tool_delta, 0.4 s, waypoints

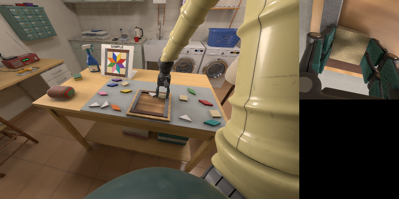R 91 445 562, -1 100 0, -98 0 19, 54. Base. Head -22 41. Camera 1361, 0 66 75, 100 0 0

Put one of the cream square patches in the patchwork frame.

R500499502500500500514 B501500500
